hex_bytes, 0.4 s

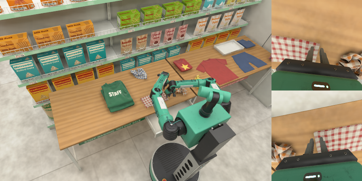R 421 1512 1163, -3 100 6, -90 0 -44, 22. L 370 1511 1269, 3 100 -6, 90 0 43, 22. Base. Camera 2359, 3 77 63, 100 -4 0

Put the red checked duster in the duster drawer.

80B8338587FE80381DC1F7F57EA85E7F3812801C13800800800
